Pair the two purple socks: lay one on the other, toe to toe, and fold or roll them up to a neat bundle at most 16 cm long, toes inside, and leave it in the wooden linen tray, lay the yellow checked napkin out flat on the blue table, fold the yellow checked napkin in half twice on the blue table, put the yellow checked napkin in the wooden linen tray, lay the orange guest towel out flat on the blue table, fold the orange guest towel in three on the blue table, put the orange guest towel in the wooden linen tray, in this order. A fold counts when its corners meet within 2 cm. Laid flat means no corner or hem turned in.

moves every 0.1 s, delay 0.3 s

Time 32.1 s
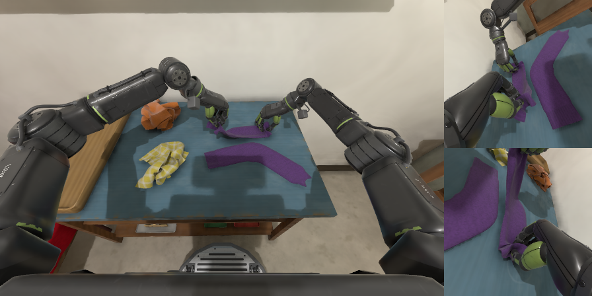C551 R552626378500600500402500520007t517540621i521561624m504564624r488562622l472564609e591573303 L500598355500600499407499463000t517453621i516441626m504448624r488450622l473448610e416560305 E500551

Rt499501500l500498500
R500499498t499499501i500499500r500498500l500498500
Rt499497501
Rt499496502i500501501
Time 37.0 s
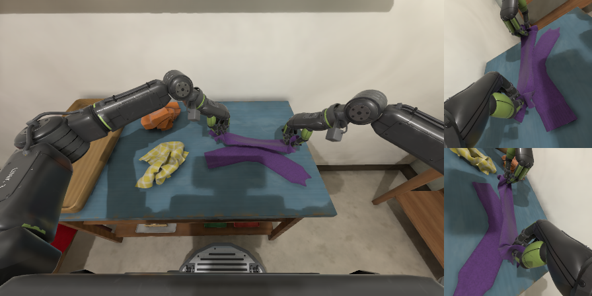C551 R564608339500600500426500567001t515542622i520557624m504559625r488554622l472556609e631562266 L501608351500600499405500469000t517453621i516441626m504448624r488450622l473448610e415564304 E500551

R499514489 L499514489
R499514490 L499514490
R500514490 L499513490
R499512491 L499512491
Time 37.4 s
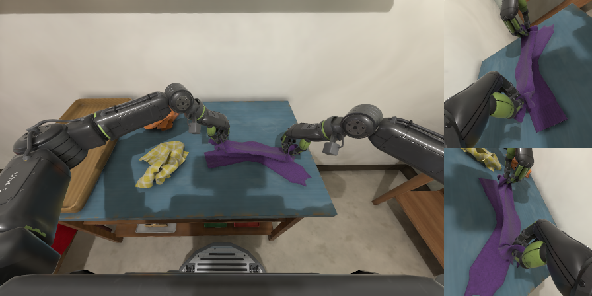C551 R564614335500600500425500567001t515542622i520557624m504559625r488554622l472556609e632563263 L501614347500600499405500469000t517453621i516441626m504448624r488450622l473448610e413568302 E500551

R499511492 L499511492
R499509494 L499510494500501500500
R499508494 L499509494
R499507495 L499508494
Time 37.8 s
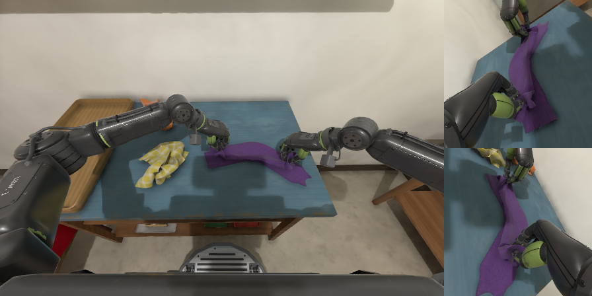C551 R564620331500600500426500567001t515542622i520557624m504559625r488554622l472556609e633564261 L501620344500600499405500469000t517453621i516441626m504448624r488450622l473448610e412571300 E500551

R499506495 L499506495501501500500
R499505496 L499504497
L499502498
hold
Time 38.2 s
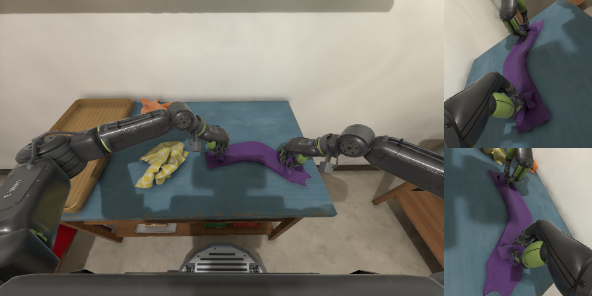C551 R564623330500600500426500567001t515542622i520557624m504559625r488554622l472556609e633565260 L501623341500600500405499470000t517453621i516441626m504448624r488450622l473448610e411573299 E500551

R499499499
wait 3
R499500499 L499500499
R500500499 L499501499t502477488
R501500498t501505499i500496499m500498500r500501500l500501500 L498501499t501484493i504518494m500504498r500498500l500498500
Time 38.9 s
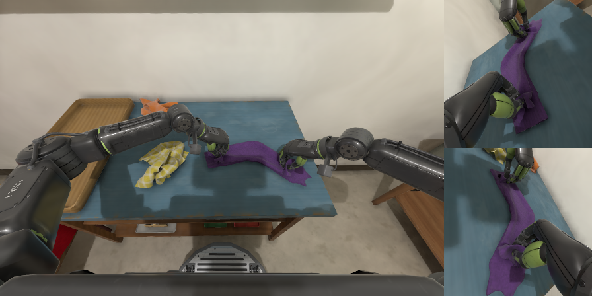C551 R564624329500600500426500567001t515542622i520557624m504559625r488554622l472556609e633565259 L501624341500600500404500470000t517453621i516441626m504448624r488450622l473448610e411573299 E500551

R502499497t500495501i500502500m500502500r500506500l500506500 L497500499t499501500i504509497m500497500r500493500l500495500
R502499496t500490502i500506501m500504501r500508500l500508500 L496499498t497512503i503501499m500493501r500493500l500491500
R503499496t500488502i500507501m500506501r500509500l501508500 L496499498t495515503i501499499m500491501r500492500
R503499496t500488501i501509501m500507501r500509500l500508500 L497499498t496516502i501496499m500491501r500492500l500494499
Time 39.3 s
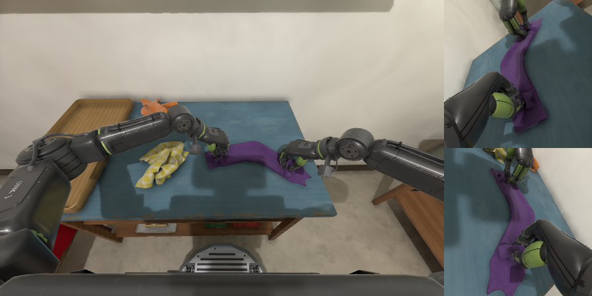C551 R564625329500600500426500567002t515541623i521557625m504559625r488556622l472558609e633564259 L500625341500600500404500470000t519453622i520440626m504448624r488448622l473447609e411574299 E500551

R503499496t500494500i500505500m500504500r500505500l500505500 L497499499t499509501i501495500r500493500l500494500
R502499496t500492500i500507500m500507500r500508500l500508500 L496499499t500505500i500495500m500495500r500494500l500493500
R502499496t500496500i500503500m500504500r500504500l500504500 L496499498t501504500i500494501m500495500r500494500l500492500
R503499496t500491500i500508500m500508500r500508500l500509500 L496499498
